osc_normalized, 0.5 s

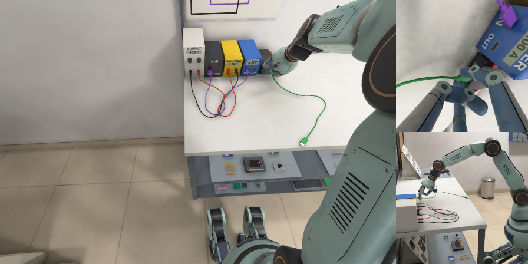R 627 -144 36, 54 -4 -84, 84 -6 54, 17, tips 0 27 100, 10 -2 143, -12 0 144. Base. Camera 73 205 451, 55 -4 -84, -7 -100 0

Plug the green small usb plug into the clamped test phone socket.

[0.026, 0.002, 0.005, 0.000, -0.009, -0.001, 1.00, 0.000, 0.000, 0.000, 0.000, 0.000, 0.000, 0.000, 0.000, 0.000, 0.000, 0.000, 0.000]
